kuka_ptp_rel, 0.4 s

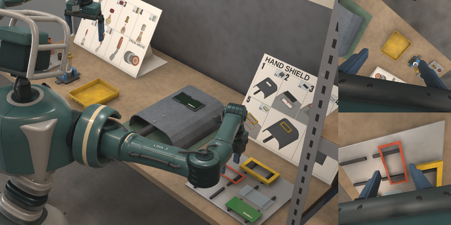R joints 70 101 -75 103 -88 85 -63, 317 -543 873, 1 0 -100, 91 -41 1, 62. L joints 136 9 -115 65 -43 97 -132, 478 49 1148, 0 0 -100, 0 100 0, 110. Torso joints 312. Base. Camera -1039 -812 2081, 76 27 -59, 35 -93 3

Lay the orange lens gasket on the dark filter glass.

R: PTP_REL {A1 -1.52, A2 -0.39, A3 -1.76, A4 -0.22, A5 -0.56, A6 -3.22, A7 -0.41}
L: PTP_REL {A1 0.02, A2 0.03, A3 0.00, A4 0.05, A5 0.00, A6 -0.01, A7 0.02}
